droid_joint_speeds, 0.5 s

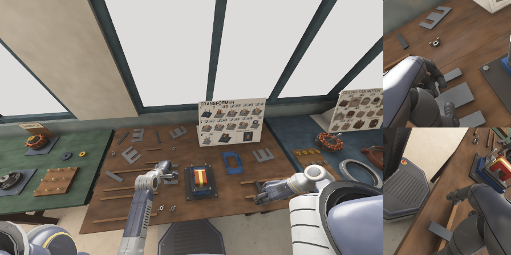R joints -62 -54 72 88 87 -89 -115, 206 -387 853, -2 0 -100, -2 100 0, 96, tips 15 -12 123, 24 105 124, 7 106 126, -10 40 66, -21 39 59. L joints 27 -17 -33 102 2 -50 4, 393 79 829, -1 -24 -97, -100 3 1, 14, tips 17 -27 107, 18 -67 108, 6 -45 71, -10 -41 62, -21 -40 57. Torso joints 680. Base. Camera 109 -10 1541, 65 -7 -76, -10 -99 0

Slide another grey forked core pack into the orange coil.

[0.00, 0.00, 0.00, 0.00, 0.00, 0.00, 0.00, 0.00, 0.000, 0.000, 0.000, 0.000, 0.000, 0.000, 0.000, 0.000, 0.000, 0.000, 0.000, 0.000, 0.000, 0.000, 0.000, 0.00, 0.05, -0.02, -0.10, -0.01, 0.04, 0.02, 0.77, 0.000, 0.000, 0.000, -0.001, -0.002, 0.000, 0.002, 0.003, 0.005, 0.000, 0.000, 0.008, -0.001, 0.002, 0.001, 0.000, 0.000, 0.000, 0.000]
